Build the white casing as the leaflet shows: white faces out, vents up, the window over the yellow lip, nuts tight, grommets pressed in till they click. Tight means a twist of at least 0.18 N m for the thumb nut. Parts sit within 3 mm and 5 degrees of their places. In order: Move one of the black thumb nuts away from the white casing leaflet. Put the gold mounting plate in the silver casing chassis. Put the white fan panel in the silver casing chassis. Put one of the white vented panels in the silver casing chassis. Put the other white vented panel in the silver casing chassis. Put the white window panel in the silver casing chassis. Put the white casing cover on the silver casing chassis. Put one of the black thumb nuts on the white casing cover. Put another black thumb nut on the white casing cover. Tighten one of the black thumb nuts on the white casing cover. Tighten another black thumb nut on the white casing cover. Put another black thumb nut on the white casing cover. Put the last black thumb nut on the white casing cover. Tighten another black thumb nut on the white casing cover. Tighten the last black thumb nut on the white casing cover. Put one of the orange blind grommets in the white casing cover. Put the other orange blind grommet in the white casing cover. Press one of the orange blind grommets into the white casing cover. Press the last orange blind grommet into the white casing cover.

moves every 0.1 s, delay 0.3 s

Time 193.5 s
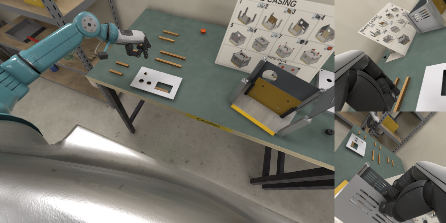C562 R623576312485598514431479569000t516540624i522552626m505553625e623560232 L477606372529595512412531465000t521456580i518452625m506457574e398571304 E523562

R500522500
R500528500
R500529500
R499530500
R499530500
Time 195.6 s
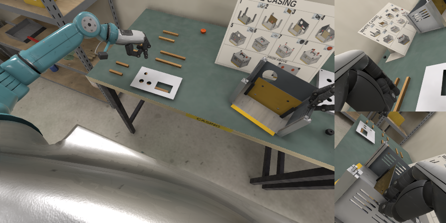C562 R623606313485598514431479569000t516539624i522552626m505553626e618572229 L477606372529595512412531465000t521456580i518452625m506457574e398571304 E523562

Rt500492500i500511499m500508500
Rt499493500i499510499
Rt499496500i499507500
Ri499502500m499502500
hold
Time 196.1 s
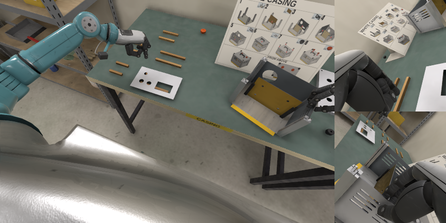C562 R623606312485598514431479569012t516533624i522559626m505560625e618572229 L477606372529595512412531465000t521456580i518452625m506457574e398571304 E523562

hold
R500487500t500495500i500505500m500505500
R500473500t500494500i500506500m500506500
R500461500
R499454500
R500449500m500501500
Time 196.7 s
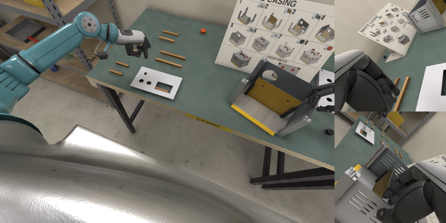C562 R623603313485598514431479569022t515528624i521566625m504565625e619571229 L477606372529595512412531465000t521456580i518452625m506457574e398571304 E523562

R500447500t500498500i500501500m500502500
R499447500
R496448501500501501500
R486452503502502501500
R474456505503504501500e503488502
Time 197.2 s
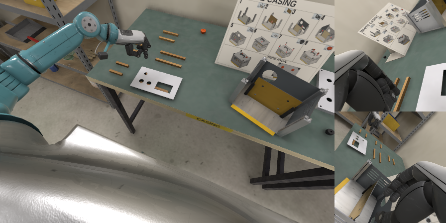C562 R623577313485598514431479569031t515524624i521570625m504570626e622562231 L477606372529595512412531465000t521456580i518452625m506457574e398571304 E523562

R464464507504506501500
R458472508504507501500
R453479509505508501500
R451483510506508502500
R449486510506508502500
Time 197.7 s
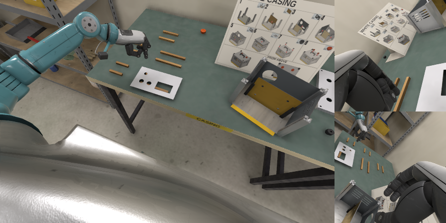C562 R611555315485597520436476573032t515523624i521570625m504571626e624555234 L477606372529595512412531465000t521456580i518452625m506457574e398571304 E523562

R449488510505508502500
R449489510505508502500
R449489511506509502500
R449488510506509501500
R449489510506508501500
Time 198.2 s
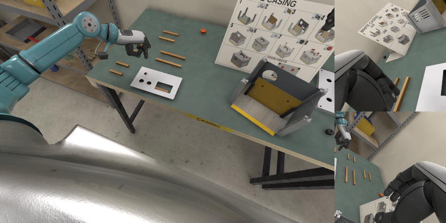C562 R585546321487594531448467579032t515523624i521570625m504571626e622557238 L477606372529595512412531465000t521456580i518452625m506457574e398571304 E523562

R449489510505508502500
R449489510505508502500
R449488510506509501500
R449489510506509501500
R451489510505508501500
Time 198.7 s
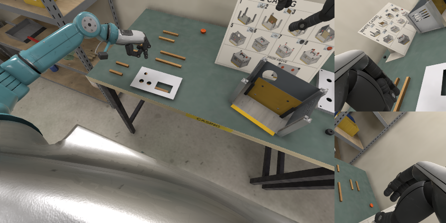C562 R558540327491591541462458583032t515523624i521570625m504571626e614556252 L477606372529595512412531465000t521456580i518452625m506457574e398571304 E523562

R456490509505507501500
R466493507504505501500
R477495504503504501500e483491513
R489497502e494492506
hold
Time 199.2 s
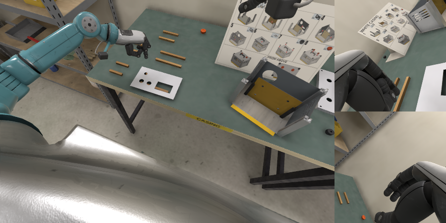C562 R533534332496586551475450583032t515523624i521570625m504571626e598551271 L477606372529595512412531465000t521456580i518452625m506457574e398571304 E523562

hold
hold
R500500500 B500501500
B498508500
B495521500
B492535500
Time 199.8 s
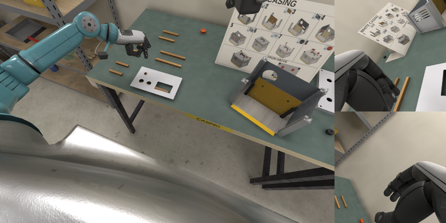C562 R529533333497585552477448583032t515523624i521570625m504571626e593548274 L477606372529595512412531465000t521456580i518452625m506457574e398571304 E523562

B489546500
B487554500
B487558500
B487557500
B488553500
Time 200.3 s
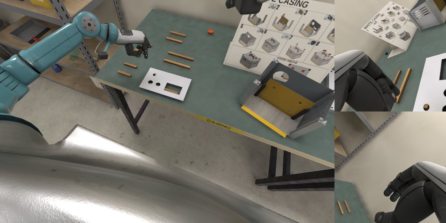C562 R528533333497585552477448583032t515523624i521570625m504571626e593548274 L477606372529595512412531465000t521456580i518452625m506457574e398571304 E523562

B490544499
B492533499
B495519500
hold
hold
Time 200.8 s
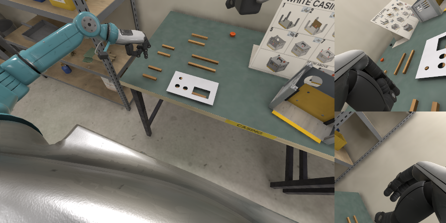C562 R529533333497585552477448583032t515523624i521570625m504571626e594548274 L478606372529595512412531465000t521456580i518452625m506457574e399571304 E523562

hold
hold
hold
hold
hold
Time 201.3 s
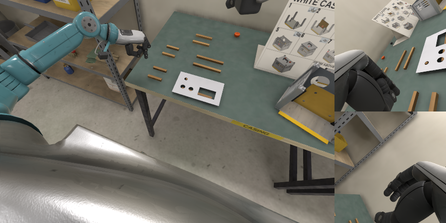C562 R528533333497585552477448583032t515523624i521570625m504571626e593548274 L477606372529595512412531465000t521456580i518452625m506457574e397571304 E523562

hold
hold
R500513500501502500500 L509503499
R500528500503505501500 L520506499
R500542500505508501500 L530509498
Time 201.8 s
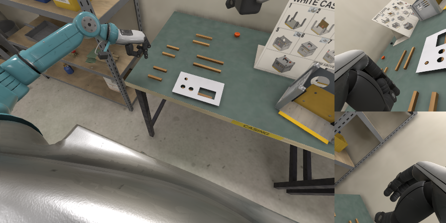C562 R529533333497585552477448583032t515523624i521570625m504571626e593548274 L477606372529595512412531465000t521456580i518452625m506457574e398571304 E523562

R499549500506509501500 L534511498
R498553500506509501500 L537512497
R499553500505509501500e497535484 L537512497
R500554501505510501500e496533483 L538512497
R499554501506510501500e493533482 L538512497500501500500
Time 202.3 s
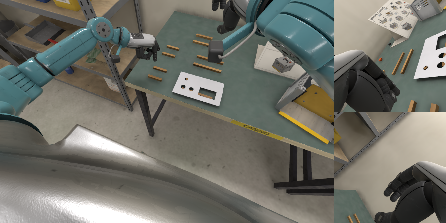C562 R529549333502582558486443581032t515523624i521570625m504571626e593560270 L488610371529595511412531465000t521456580i518452625m506457574e405575306 E523562

R499554500506509501500e491532481 L537512497
R499553500506509501500e489530481 L537512497
R499553501506510501500e486528482 L537512497
R498553501506510501500e484526483 L538512497
R499554500506510501500e482523484 L537513497
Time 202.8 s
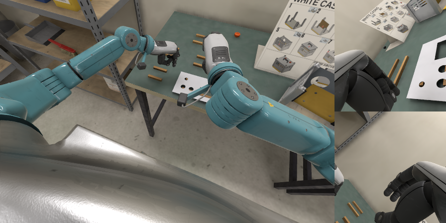C562 R528577334510576565501435576032t515523624i521570625m504571626e590578261 L508616369529595511411531466000t521456580i518452625m506457574e419582310 E523562

R499553500506509501500e480521486 L537512497
R499550501506509501500e479518488 L535511498
R499546501505508501500e478515491 L532510498
R500536500504506501500e481511494 L525508498
R500525500502504501500 L517506498
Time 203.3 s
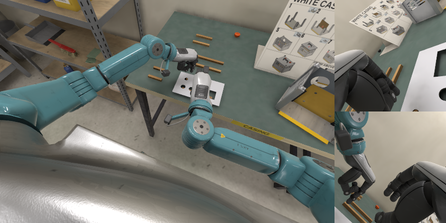C562 R528605334521568570515427567032t515523624i521570625m504571626e581591253 L528623368529595511411531465000t521456580i518452625m506457574e436586312 E523562

R500512500 L508502499
R500504500500501500500 L503500500
hold
hold
L500510500
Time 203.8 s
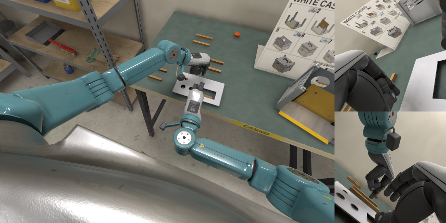C562 R528621335527564572523424560032t515523624i521570625m504571626e573596249 L540626367529595511411531465000t521456580i518452625m506457574e447586312 E523562

L500519500
L500520499500501500500
L500514500
L500509500
hold
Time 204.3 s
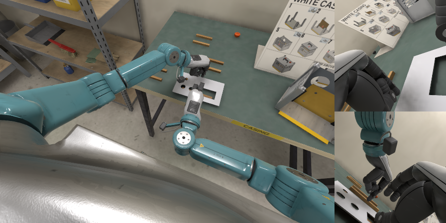C562 R528621335528564571523423560032t515523624i521570625m504571626e572596249 L540630367529595511411531465000t521456580i518452625m506457574e448587311 E523562

hold
Li499500500
R500501501
R502505506
R504509512
R506510515
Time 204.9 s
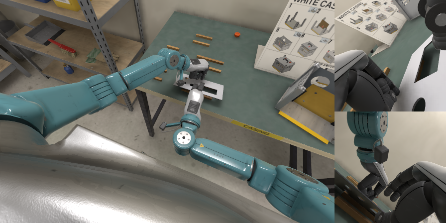C562 R528621335528564571523423560032t515523624i521570625m504571626e572596250 L540634367529595511411531466000t521456580i517452625m506457574e449587311 E523562

R506508514t500503500i500497500m500497500
R505507512t500502500i500499500m500499500
R504505510t501507499i500496499m500497499
R502503506t500499500i500499500m500499500
Rt500504499i500497499m500498499
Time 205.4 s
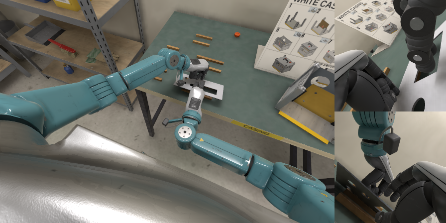C562 R531626341528564571523423560030t515524624i521569625m504569626e571596251 L540634367529595511411531466000t521456580i517452625m506457574e449587311 E523562

Rt500500501i500500501m500498500
Rt500502500i500499500m500499500
Rt500499501m500499501
Rt500504500i500495500m500496500
Ri500496500m500495500
Rt500505500i500496500m500495500
Rt500504500i500495500m500495500 Li500501500
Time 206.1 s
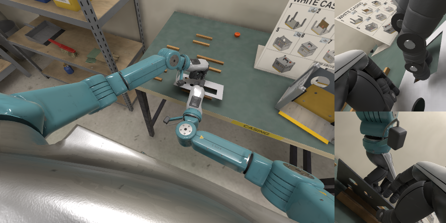C562 R531627343528564571523423560023t515528624i521566625m504567625e570595252 L540634367529595511411531466000t521456580i517452625m506457574e449587311 E523562

Rt500504500m500495500
Rt500504500i500495500m500495500
Rt500504500i500495500m500495500
Rt500504500i500495500m500495500
Rt500504500i500495500m500494500
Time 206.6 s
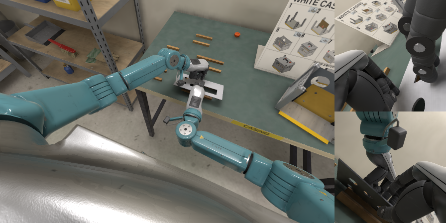C562 R531627343528564571523423560010t516534624i521559625m504559625e570595252 L540634367529595511411531466000t521456580i517452625m506457574e449587311 E523562

Rt499504500i500495500
Rt500503499i500497499m500499499
Rt501509496i499495497m500498497
Rt502515494i499492496m501496497
Ri499492495 Li500502499
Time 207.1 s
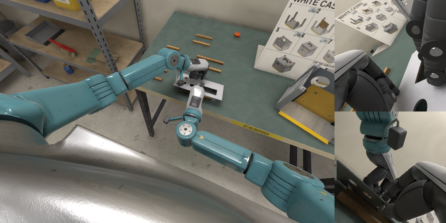C562 R531627343528564572523423560001t515537625i521553626m504553626e570595252 L540634367529595511411531466000t521456580i517452625m506457574e449587311 E523562

R500499500t501514495i499490496m500495498 L498499499
R500498500m500495498 L493490497i500503499
R500497500 L486478494i499500500
R500495500i500491496 L478466492i500500501
R500493501499500501500 L472460490i500499500
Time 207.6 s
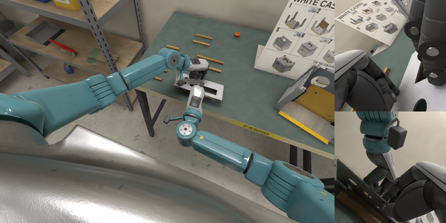C562 R531627343528564572523423560000t516539624i521553625m504553625e570595252 L540634367529595511411531466000t521456580i517452624m506457574e448587311 E523562

R501488504497500501500 L467460488
R502484507496500502500e507492508 L463464485
R503480508495500502500 L460467484
R504476509494500502500 L459468484i500498501
R504468510491500503500 L459469484
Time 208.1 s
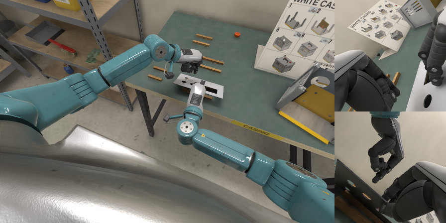C562 R532623344527566570524425561000t516539624i522552625m504552625e571595253 L528617362529595512411531466000t521456580i518455624m506457574e432586311 E523562

R504458511489500504500e509484516 L460470485
R504450510488500505500e507479520 L463474486i499498501
R504446510489500505500e504477522 L467478488
R502444507492500503500e501477521 L474483492
R501447504495500502500e499478520 L478490498i500499500
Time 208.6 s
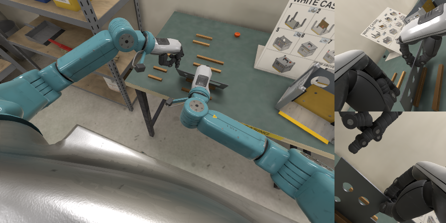C562 R534609348523576560527435571000t516540624i522552625m504552625e576589259 L506601354529595512411531466000t521456580i518453624m506457574e410579307 E523562

R501457502497500501500e498482515 L470495508
R501469501e498487510 L458498517
R500480500e499491506 L453500520i500498501
R499487500 L456501519i500498501
R500492500 L466500515
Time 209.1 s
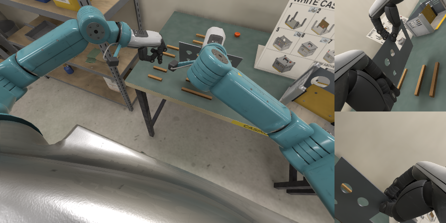C562 R535582351519585549530447579000t516540624i522552625m504553625e576577269 L491593352529595511411531466000t521456580i518454624m506457574e395569303 E523562

R500495500 L477500510
R500497500 L488500505
hold
hold
hold
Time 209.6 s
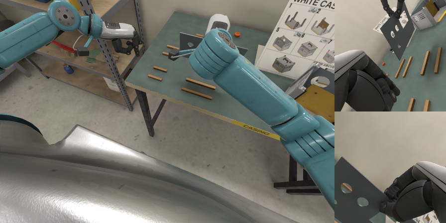C562 R535576351519585549530447579000t516540624i522552625m504553625e576574271 L471593360529595511411531466000t521456580i518453624m506457574e386560297 E523562

B501498501
B502493502
B505485505
B507477508
B510469511
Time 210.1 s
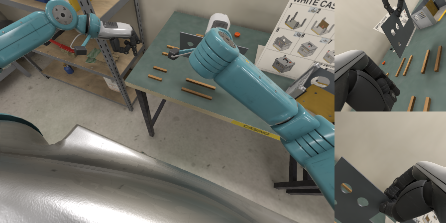C562 R535575351519585549530447579000t516540624i522552625m504553625e576574271 L470593361529595511411531466000t521456580i518453624m506457574e386560297 E523562

B512462513
B515456515
B517451517
Rt502512495m500495497 B518446519
B520441521
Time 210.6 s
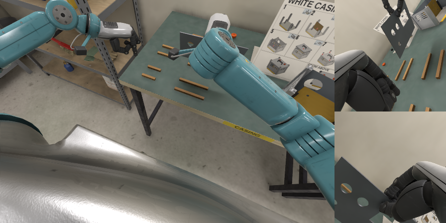C562 R535575351519585549530447579000t516540624i522552625m504553625e576574271 L470593361529595511411531466000t521456580i518453624m506457574e386560297 E523562

B521438522
B522436522
B523434523
B523433524
B522434524
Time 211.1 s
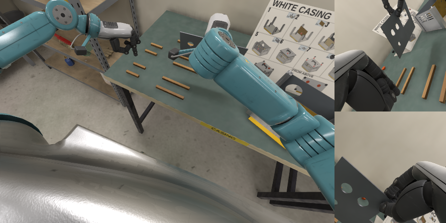C562 R535575351519585549530447579000t516540623i522552625m504553625e576574271 L470593361529595511411531466000t521456580i518453624m506457574e386560297 E523562

B522435523
B522437522
B521440521
B519443519
B517448518
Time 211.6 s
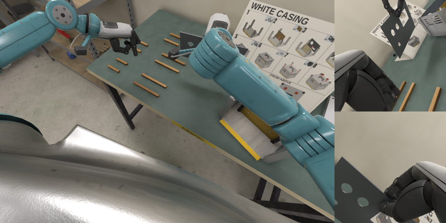C562 R535575351519585549530447579000t516540623i522552625m504552625e576574271 L470593361529595511411531466000t521456580i518453624m506457574e386560297 E523562

B515454516
B513460514
B511466512
B509474510
B506481507
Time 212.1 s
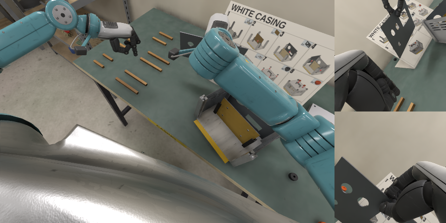C562 R535575351519585549531447579000t516540623i522552625m504552625e576574271 L470593361529595511411531466000t521456580i518453624m506457574e385560297 E523562

B504489504
hold
hold
hold
hold
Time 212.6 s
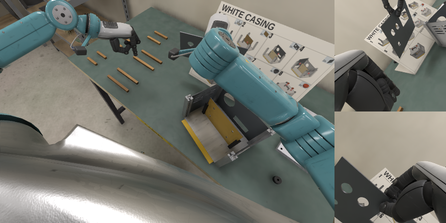C562 R535575351519585549530447579000t516540623i522552625m504552625e576574271 L470593361529595511411531466000t521456580i518453624m506457574e385560297 E523562

hold
hold
hold
R500499496500495499500
R500499492499490499500
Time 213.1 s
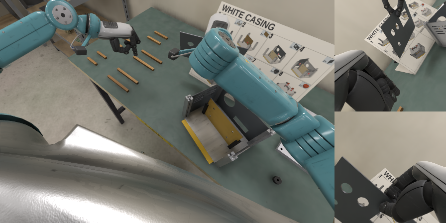C562 R535575351519585549530447579000t516540623i522552625m504552625e576574271 L470593361529595511411531466000t521456580i518453624m506457574e386560297 E523562

R501499488498486498500t502511497i498490496
R501499486498484498500
R501499485498482498500
R500498485498482498500
R500498485498482498500e527494487
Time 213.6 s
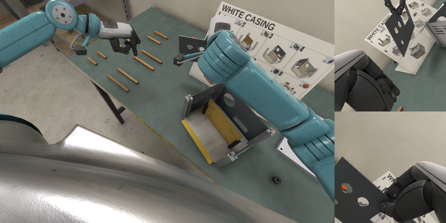C562 R534575348514585550519448583000t516540623i521552625m504552625e581575268 L470593361529595511411531466000t521456580i518453624m506457574e386560297 E523562

R500498486498482498500
R501498486498481498500
R501498485498481498500
R501499485498482498500
R500498486498482498500
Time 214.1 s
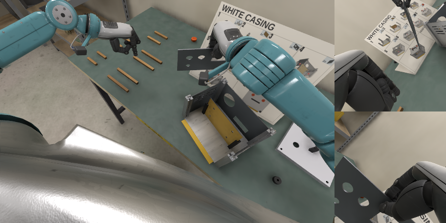C562 R534574340501587550489451586000t516540624i520552625m504552625e595573261 L470593361529595511411531466000t521456580i518453624m506457574e386560297 E523562

R500498486498481498500
R500498486498481498500
R500498486498482498500
R500499486498482498500
R501499486498482498500
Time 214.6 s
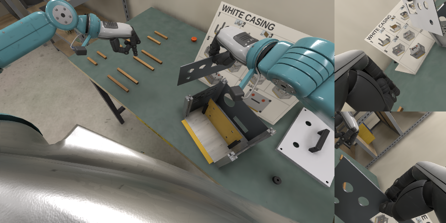C562 R534574332489589545458455579000t516540624i520552625m504552625e607568254 L470593361529595511411531466000t521456580i518453624m506457574e386560297 E523562

R501498486498481498500e513480494
R500498486497481498500t501512496m501495498e511481496
R500498487498482498500e508485497
R500499486498482498500
R500498486498482498500
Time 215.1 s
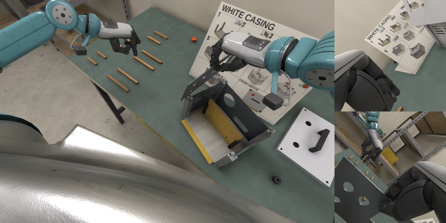C562 R533573325479591537432459562000t516540624i520553625m504552625e615559250 L470593361529595511411531466000t521456580i518453624m506457574e386560297 E523562

R499499486497482498500
R499498487498481498500
R499498487498481497500
R499498486498481497500
R499498486498482498500
